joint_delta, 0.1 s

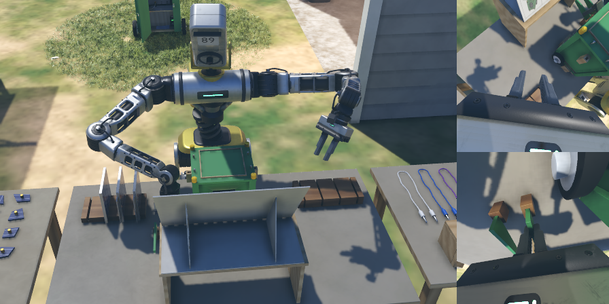R joints 78 44 -99 104 59 -69 68, 486 -179 64, 32 -1 -95, 1 100 -1, 7. L joints 116 78 -97 99 -65 82 -32, 445 343 330, 29 -41 -86, -82 -57 0, 30. Torso joints 483. Base. Camera 1713 -99 1334, -79 8 -61, 10 100 0

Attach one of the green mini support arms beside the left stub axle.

R517506512514518479495493 L500501500501500500500500 B500500500
